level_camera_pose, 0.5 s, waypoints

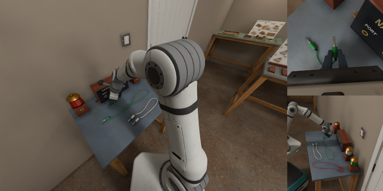R -222 495 428, -41 91 -5, -12 0 99, 14. Base. Camera 564, 0 70 71, 100 0 0
R444624357459591495488500599014 B500500500

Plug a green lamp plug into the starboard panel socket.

R455624367463591518544500590000
